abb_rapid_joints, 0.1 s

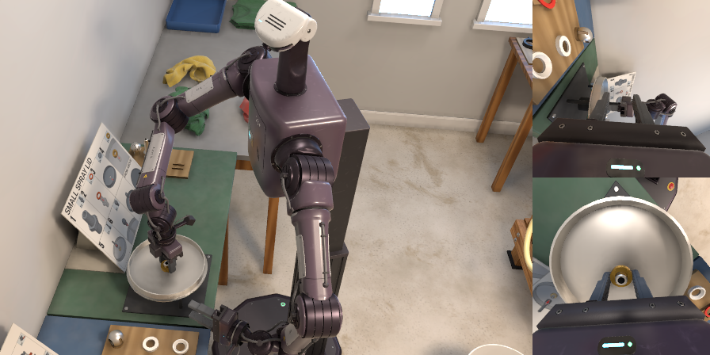R joints 59 11 -93 80 -75 -29 127, 394 7 97, 0 -1 -100, -47 88 -1, 39. L joints 17 61 -104 86 71 31 -27, 347 227 161, 74 -67 0, 0 0 100, 41. Torso joints 934. Base. Camera 440 1072 1476, -22 -69 -69, -97 25 5
T_ROB_R: MoveAbsJ [58.5,11.4,-92.6,79.6,-74.8,-28.8,127.2], vmax, fine, tool0;
T_ROB_R: g_MoveTo 38.8;
T_ROB_L: MoveAbsJ [16.8,61.3,-104.4,85.5,71.2,30.7,-27.0], vmax, fine, tool0;
T_ROB_L: g_MoveTo 40.9;
Set_torso [933.9];
Set_base [0.0,0.0,0.0];

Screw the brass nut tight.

T_ROB_R: MoveAbsJ [56.1,11.6,-89.1,78.9,-76.1,-31.2,145.2], vmax, fine, tool0;
T_ROB_R: g_MoveTo 29.1;
T_ROB_L: MoveAbsJ [16.8,61.1,-104.4,85.3,71.2,30.7,-26.9], vmax, fine, tool0;
Set_base [0.0,0.1,0.0];
